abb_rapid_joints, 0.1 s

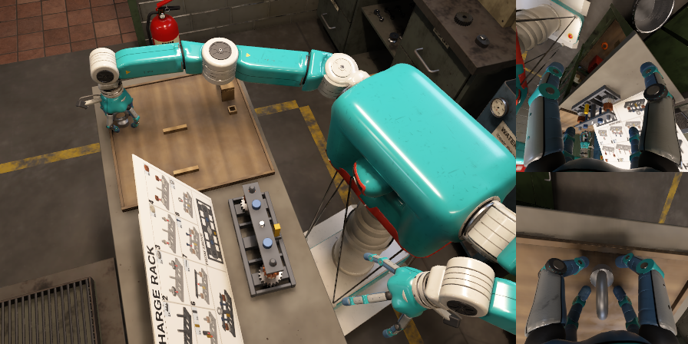R joints 89 58 -80 23 -81 92 -54, 590 -566 23, 2 -1 -100, -80 -60 -1, 53, tips 0 -33 123, 34 0 123, 0 33 123, -33 0 123. L joints 142 94 -106 129 -51 69 129, 351 230 188, 18 -36 -92, 33 90 -28, 126, tips 0 73 123, 73 0 123, 0 -73 123, -73 0 123. Torso joints 305. Camera 699 290 1005, -31 -43 -85, -85 53 3
T_ROB_R: MoveAbsJ [88.8,58.4,-80.1,22.8,-80.9,91.8,-53.9], vmax, fine, tool0;
T_ROB_R: g_MoveTo 53.0;
T_ROB_R: Set_thumb [0.0,-33.0,123.3];
T_ROB_R: Set_index [33.6,0.0,123.1];
T_ROB_R: Set_middle [0.0,33.4,123.1];
T_ROB_R: Set_ring [-33.3,0.0,123.0];
T_ROB_L: MoveAbsJ [142.2,94.3,-105.9,128.5,-50.9,68.9,129.1], vmax, fine, tool0;
T_ROB_L: g_MoveTo 126.1;
T_ROB_L: Set_thumb [0.0,72.7,123.1];
T_ROB_L: Set_index [72.8,0.0,123.1];
T_ROB_L: Set_middle [0.0,-72.8,123.1];
T_ROB_L: Set_ring [-72.8,0.0,123.1];
Set_torso [305.4];

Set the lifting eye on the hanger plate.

T_ROB_R: MoveAbsJ [88.6,58.7,-80.1,23.6,-80.8,92.0,-53.3], vmax, fine, tool0;
T_ROB_R: g_MoveTo 47.1;
T_ROB_R: Set_thumb [0.0,-29.5,122.7];
T_ROB_R: Set_index [30.2,0.0,122.6];
T_ROB_R: Set_middle [0.0,30.0,122.6];
T_ROB_R: Set_ring [-29.8,0.0,122.5];
